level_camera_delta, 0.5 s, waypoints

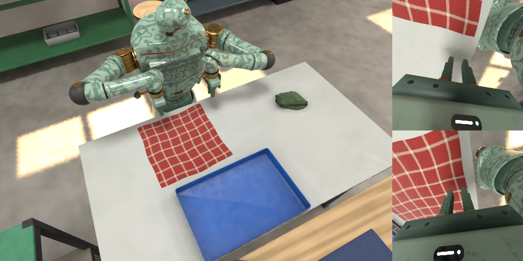R -206 896 740, 0 100 -1, -40 1 92, 20. L 46 898 855, 1 100 -3, -39 3 92, 20. Base. Camera 992, -3 82 57, 100 4 0

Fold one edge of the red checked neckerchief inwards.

R501499500500500500500 L501500501500500500500 B495410517
